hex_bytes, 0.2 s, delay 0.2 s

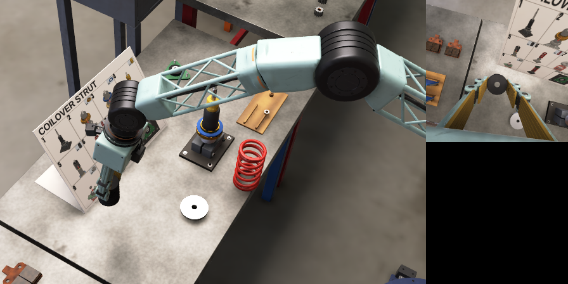R -155 1321 922, -18 98 7, 38 0 93, 55. Camera 1520, 7 77 63, 100 -9 0

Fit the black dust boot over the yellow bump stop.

7839EC67B8008007FFC28
